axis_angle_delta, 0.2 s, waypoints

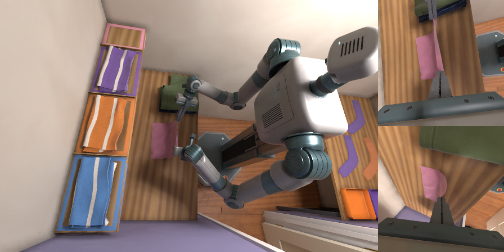R 469 -103 140, 24 56 -80, -96 0 -29, 2. L 470 101 143, 20 -26 -95, -98 0 -21, 2. Base. Camera 584 338 1202, -16 -35 -92, -98 -1 17

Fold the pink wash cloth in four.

right position: -1.6 -0.1 -1.4; rotation: 0.27 0.94 0.19 2.6; gripper: 0.0
left position: -1.7 0.1 -1.4; rotation: 0.40 0.92 0.00 2.2; gripper: 0.0
base: 0.0 0.0 0.0
